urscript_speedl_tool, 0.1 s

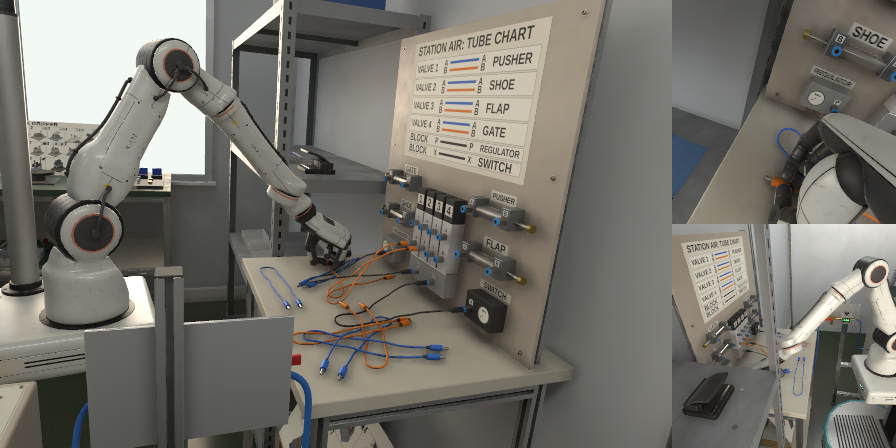R 8 454 1302, -3 97 24, 98 -1 17, 0, tips 25 54 153, 27 79 155, 9 64 89, -14 61 80, -31 59 73. Base. Camera 1311, 2 24 97, 100 -8 0

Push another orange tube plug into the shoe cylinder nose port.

speedl(in_tool([0.018, 0.001, -0.080, 0.00, 0.00, 0.00]), a=5)
rq_move(255)
set_thumb([0.000, 0.000, 0.000])
set_index([0.000, 0.000, 0.000])
set_middle([0.000, 0.000, 0.000])
set_ring([0.000, 0.000, 0.000])
set_little([0.000, 0.000, 0.000])
set_base([0.000, 0.000, 0.00])
